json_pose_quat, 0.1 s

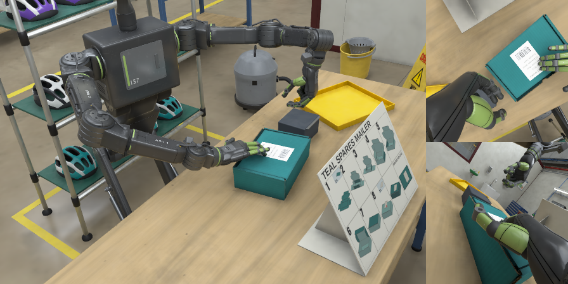R 509 115 908, 4 52 -85, 14 84 52, 27, tips 91 68 74, 21 108 123, 4 111 124, -13 108 121, -39 124 84. L 485 325 1058, -67 -39 -63, -63 -17 76, 17, tips 15 -31 124, 24 -63 125, 7 -63 125, -10 -40 66, -21 -39 59. Base. Camera 1413 -617 1768, -69 46 -55, 59 80 -7
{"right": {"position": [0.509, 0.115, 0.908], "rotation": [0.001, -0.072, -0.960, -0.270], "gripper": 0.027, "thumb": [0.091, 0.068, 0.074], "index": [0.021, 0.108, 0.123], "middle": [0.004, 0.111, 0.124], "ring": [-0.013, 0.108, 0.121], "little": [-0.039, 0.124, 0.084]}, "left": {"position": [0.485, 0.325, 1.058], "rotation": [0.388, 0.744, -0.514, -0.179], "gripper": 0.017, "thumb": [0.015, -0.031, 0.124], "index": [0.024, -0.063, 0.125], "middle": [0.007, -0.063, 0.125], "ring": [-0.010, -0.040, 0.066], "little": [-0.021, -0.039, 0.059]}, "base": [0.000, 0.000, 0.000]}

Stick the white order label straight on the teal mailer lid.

{"right": {"position": [0.506, 0.113, 0.898], "rotation": [0.005, -0.071, -0.963, -0.258], "gripper": 0.010, "index": [0.024, 0.099, 0.127], "middle": [0.005, 0.095, 0.127], "ring": [-0.012, 0.099, 0.122], "little": [-0.039, 0.125, 0.084]}, "left": {"index": [0.023, -0.062, 0.125], "middle": [0.007, -0.063, 0.126]}}
